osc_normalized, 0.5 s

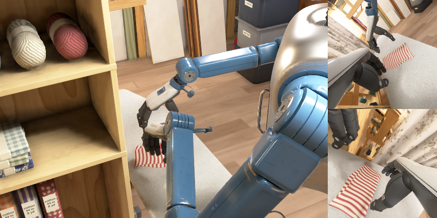R 660 -358 1002, -1 -4 -100, 88 47 -2, 120, tips 21 -4 177, 30 137 178, 5 137 178, -18 138 172, -39 136 151. L 565 -147 1030, 17 1 -99, -64 76 -10, 24, tips 21 -44 176, 30 -89 178, 5 -89 178, -17 -90 173, -39 -93 155. Camera 84 985 2028, 32 -78 -54, -93 -36 -5

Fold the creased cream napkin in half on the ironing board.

[-0.104, -0.223, 0.150, 0.000, 0.000, 0.000, -0.76, 0.000, 0.000, 0.000, 0.000, 0.000, 0.000, 0.000, 0.000, 0.000, 0.000, 0.000, 0.000, 0.000, 0.000, 0.000, -0.137, 0.041, 0.083, 0.000, 0.000, 0.000, 0.17, -0.001, 0.104, 0.000, 0.000, -0.101, 0.000, 0.000, -0.101, 0.000, 0.000, -0.102, 0.000, 0.000, -0.100, 0.000]
